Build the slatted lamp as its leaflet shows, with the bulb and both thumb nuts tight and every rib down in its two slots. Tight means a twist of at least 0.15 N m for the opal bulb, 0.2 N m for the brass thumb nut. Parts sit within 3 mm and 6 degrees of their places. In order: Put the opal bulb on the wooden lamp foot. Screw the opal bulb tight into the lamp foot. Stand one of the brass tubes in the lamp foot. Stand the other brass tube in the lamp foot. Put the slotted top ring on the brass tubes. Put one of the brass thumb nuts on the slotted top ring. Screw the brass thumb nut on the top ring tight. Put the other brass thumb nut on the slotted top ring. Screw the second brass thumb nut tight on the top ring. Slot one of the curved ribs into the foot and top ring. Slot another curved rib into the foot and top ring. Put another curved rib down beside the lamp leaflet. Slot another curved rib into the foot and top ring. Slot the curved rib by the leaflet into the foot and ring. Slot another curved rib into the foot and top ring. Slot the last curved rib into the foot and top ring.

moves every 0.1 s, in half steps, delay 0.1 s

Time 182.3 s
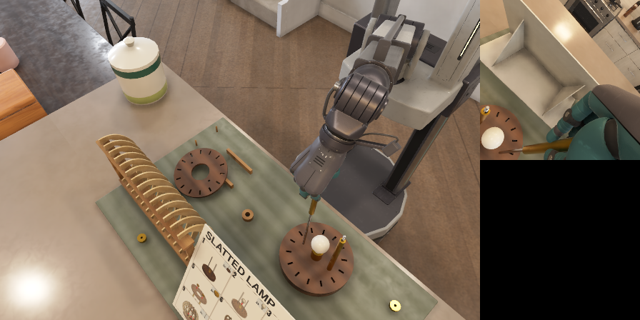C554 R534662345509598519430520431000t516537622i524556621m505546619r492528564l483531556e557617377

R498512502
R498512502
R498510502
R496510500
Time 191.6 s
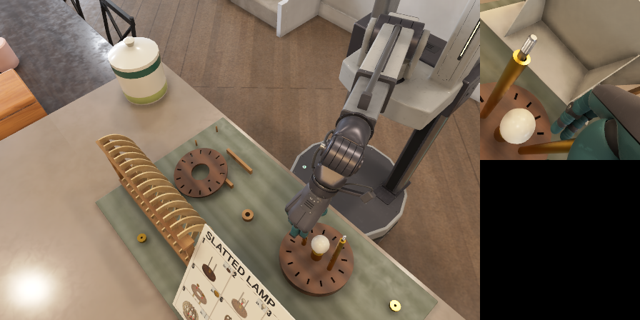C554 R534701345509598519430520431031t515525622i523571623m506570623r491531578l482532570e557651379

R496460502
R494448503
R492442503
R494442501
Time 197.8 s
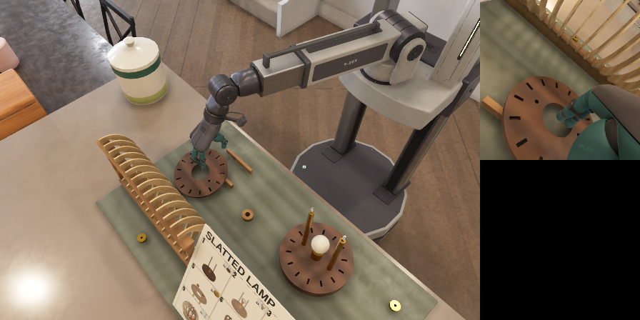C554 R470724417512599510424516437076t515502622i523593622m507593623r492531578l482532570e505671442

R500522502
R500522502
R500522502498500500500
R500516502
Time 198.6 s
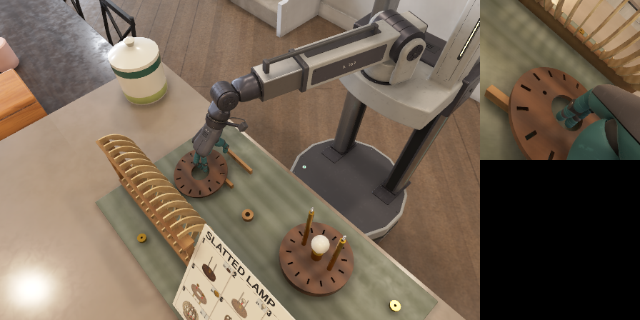C554 R470730417512599510424516437076t515502622i523593622m507593623r492531578l482532570e505676443

hold
hold
R498502498
R498504498
R498504498
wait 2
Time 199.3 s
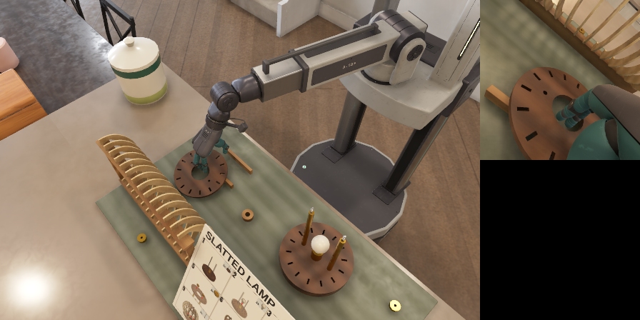C554 R470730417512599510424516437076t515502622i523593622m507593623r492531578l482532570e505676443

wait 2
Rt500503500i500497501m500496500
Rt500505500i500495501m500495500
Rm500495500
Rt500504500i500496500m500495500
Rt500503500m500495500
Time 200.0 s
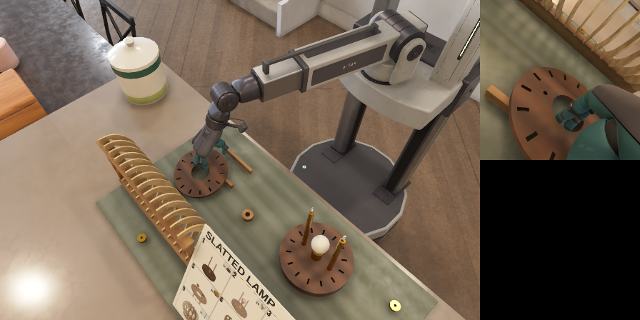C554 R470730417512599510424516437066t515507622i523587623m507588623r492531578l482532570e505676443

Ri500497500m500495500
Rt500503500i500495500m500495500
Rt500503500i500494500m500495500
Rt500503500m499500500
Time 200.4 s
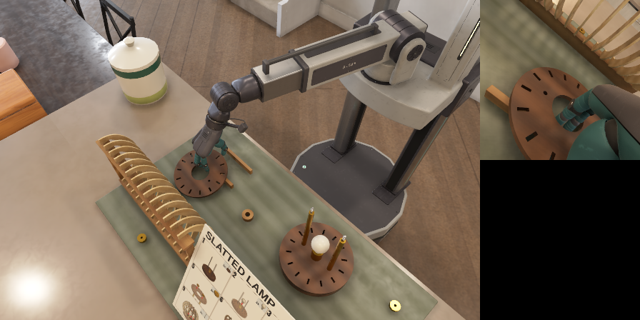C554 R470730417512599510424516437058t515510622i523582623m507582623r492531578l482532570e505676443

Rt500499500i501500500m500501500
Rt500508499i500497500m500496499r500500498l501500500
Rt501518498i500491500m500490499r500499496l501499497
Rt502525495i499487499m500486497l502499496
Rr500499496
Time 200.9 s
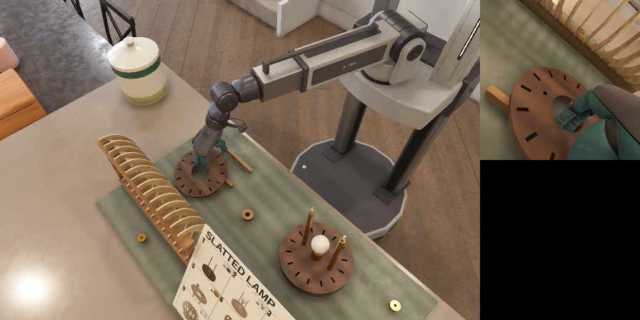C554 R470730417512599510424516437054t515512622i524581623m507581623r492531575l482531568e505676443

Rt502525495i499486499m499486497r500499496l502500496
R500498500r500499496l501499496
R500494500r500499496l501499496
R498486498m499486497r500499496l501499496
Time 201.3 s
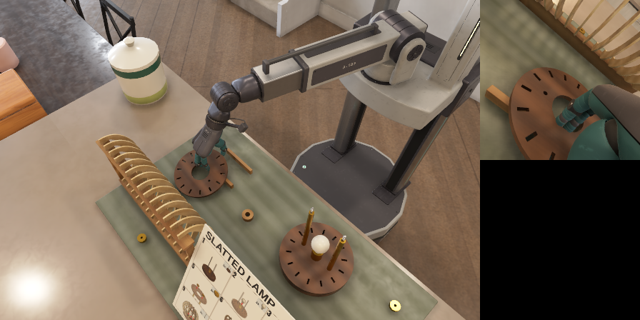C554 R470730417513599510424516437053t515512622i523580623m507581623r492530572l483530563e505676443

R496476498r500499496l501500497
R496466498r500499496
R498454498r500499496l500500498
R502444498500500502500
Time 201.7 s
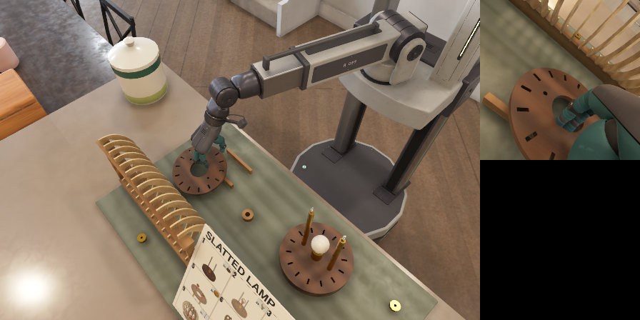C554 R470723417513599510424516437053t515512622i523580623m507581623r492528568l484530559e505670442

R506436497498500504500r500500496l500501499
R506448497496500504500
R504472498
R500494500
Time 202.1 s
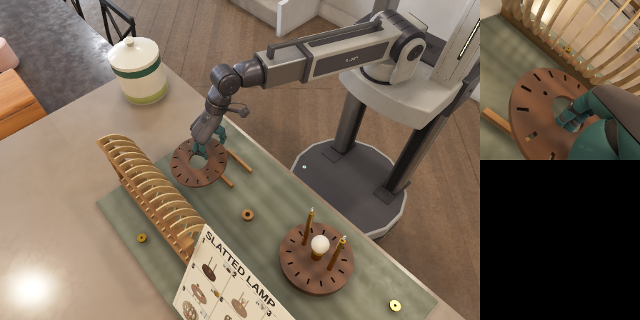C554 R471713416510599508424513436053t515512622i523580623m507581623r492528565l483531557e507663443

hold
hold
hold
R512464495497498506500
R529430489493496509500
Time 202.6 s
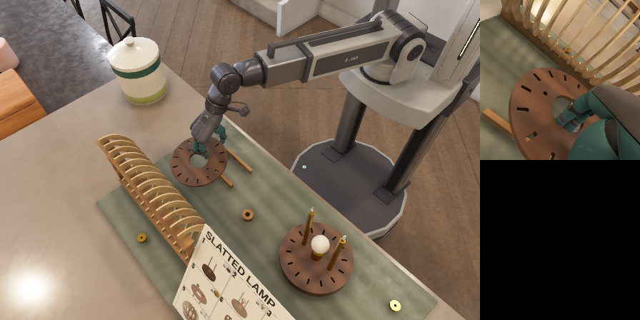C554 R473708415508599507424510436053t515513622i523580623m507581623r492528565l483531557e509661443

R542418484493498509500
R544424480493498507500
R546430476493498507500
R549436474493498507500
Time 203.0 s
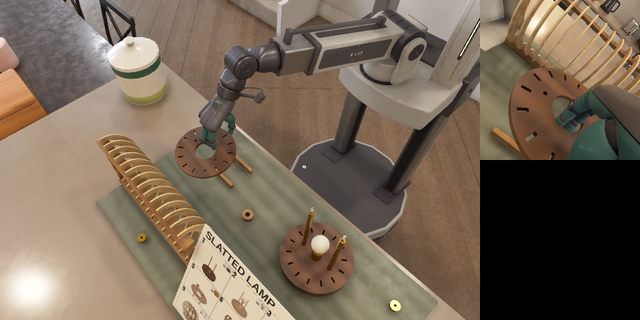C554 R481694411502600503425503434053t515513622i523580623m507581623r492528565l483531557e520649442

R549448472493500505500
R549456470
R551460464
R554462461498498500500
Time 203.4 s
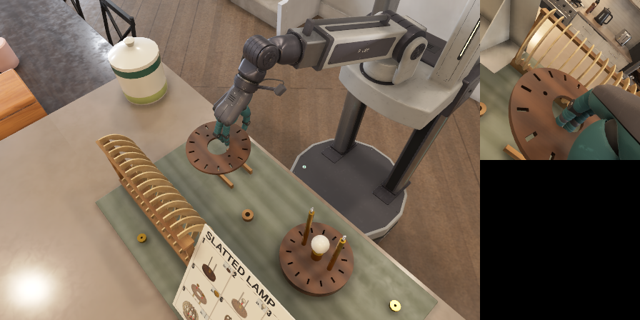C554 R492684405499600500425499434053t515512622i523580623m507581623r492528565l483531557e531642438

R560462457
R562464455
R565466452
R563468449
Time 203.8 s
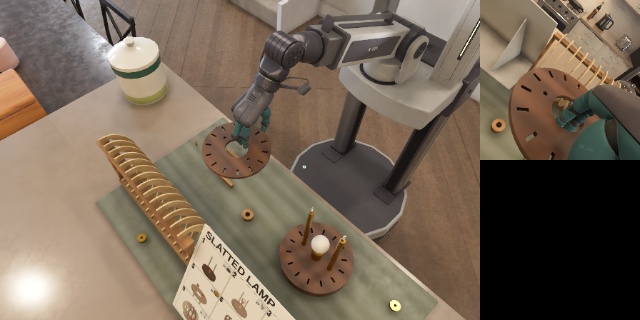C554 R507675394499600499425499434053t515512622i523580623m507581623r492528565l483531557e542636431

R563470445
R561476443
R562480441t501525494r500501498l501500500
R560486441
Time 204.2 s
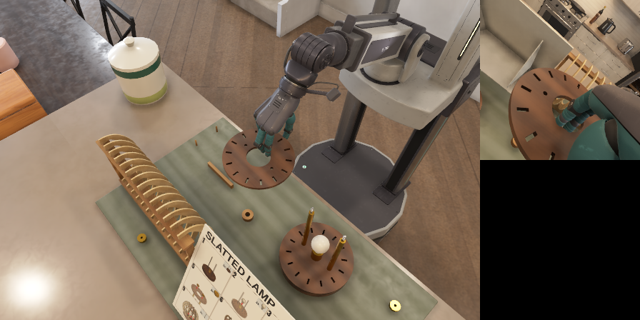C554 R520670382499600500425499434053t515513622i523580623m507581623r492529565l483531557e553632422

R556492439
R554496437
R552500436
R550504438500500500500
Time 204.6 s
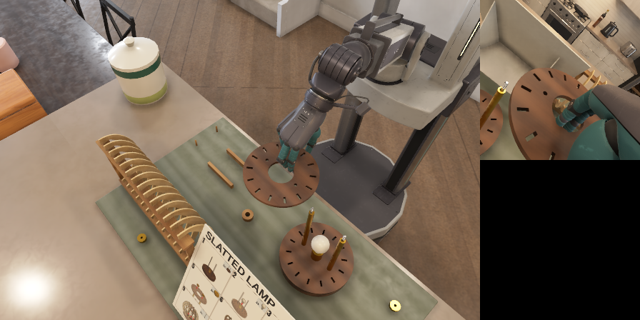C554 R531670370499600500425499434053t515513622i523580623m507581623r493529564l483531557e562630410

R550504438
R550500438
R548502440
R547504442
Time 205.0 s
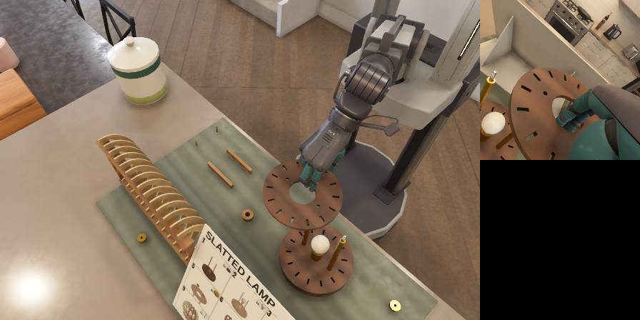C554 R543671355499600500425499434053t515513622i523580623m507581623r493529564l483531557e570631399

R541506449
R534506459
R527506468
R520506474
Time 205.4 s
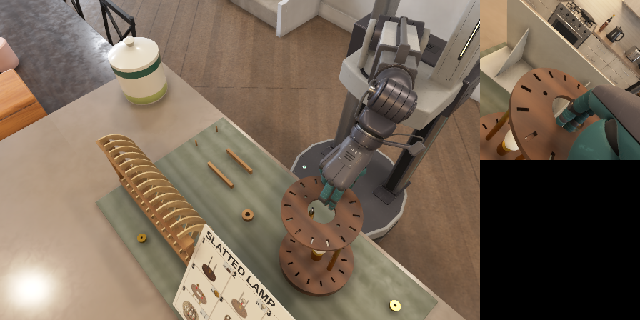C554 R550672347499600500425499434053t515513622i523580623m507581623r493529564l483531557e577631390

R512504483
R505502490
R500500496
hold
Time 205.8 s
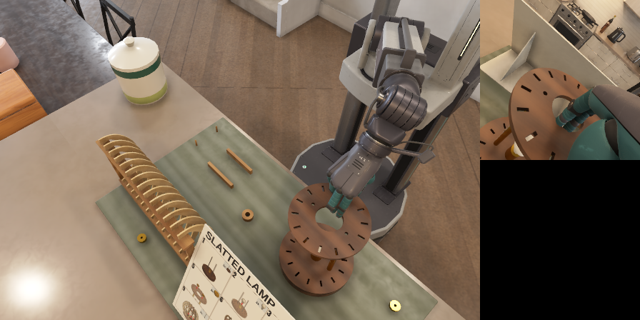C554 R552673345499600500425499434053t515513622i523580623m507581623r493529564l483531557e578632388

hold
R498500502
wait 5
R496498502
hold
R496500502
hold
hold
